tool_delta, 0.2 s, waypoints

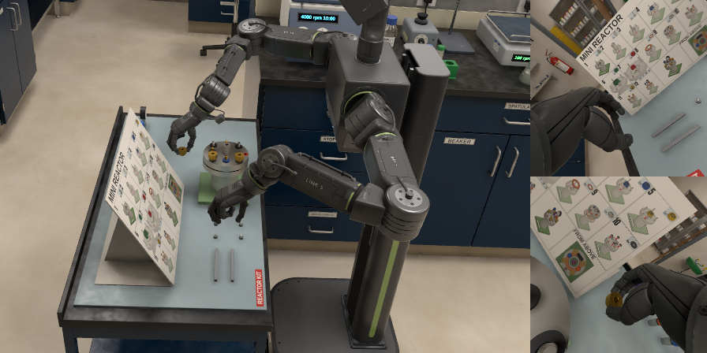R -162 1029 1583, -1 100 0, -93 -1 -37, 19, tips 13 23 104, 20 55 105, 6 55 105, -8 35 47, -18 35 43. L -9 940 1163, 0 100 0, 100 0 4, 33, tips 12 -17 104, 20 -62 106, 5 -62 105, -8 -34 55, -18 -33 50. Base. Camera 1146, 5 57 82, 100 -8 0

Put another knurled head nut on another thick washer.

R522462452501501477485t501517495i499492497m499492497r500500500l501499501 L500500500500500500499t500500500i500500500m500500500l500500500 B500500500
